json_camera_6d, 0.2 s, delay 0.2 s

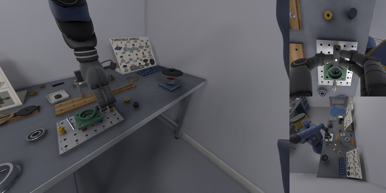R -164 33 395, 3 82 58, 64 42 -64, 12, tips 0 -21 159, 15 13 161, -15 13 161. Base. Head -3 34. Camera 316, 0 -83 -56
{"arm": {"position": [-0.164, 0.033, 0.395], "rotation": [0.765, -0.391, 0.511, 0.643, 0.424, -0.638], "gripper": 0.012, "thumb": [0.000, -0.021, 0.159], "index": [0.015, 0.013, 0.161], "middle": [-0.015, 0.013, 0.161]}, "base": [0.000, 0.000, 0.000], "head": [-0.053, 0.594]}

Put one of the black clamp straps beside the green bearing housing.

{"arm": {"position": [-0.165, 0.038, 0.398], "rotation": [0.765, -0.391, 0.512, 0.643, 0.424, -0.638], "gripper": 0.000, "thumb": [0.000, -0.017, 0.157], "index": [0.015, 0.009, 0.159], "middle": [-0.015, 0.010, 0.159]}, "base": [0.000, 0.000, 0.000], "head": [-0.053, 0.594]}
